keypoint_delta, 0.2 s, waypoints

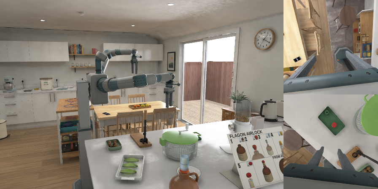R 239 394 1698, 0 100 0, -54 0 -84, 59. L -93 143 2460, 0 100 0, 37 0 -93, 128. Base. Camera 680, 0 17 99, 100 1 0

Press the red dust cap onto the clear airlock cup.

R499500500501499499500499500 L499500500500499499500499499 B578500498
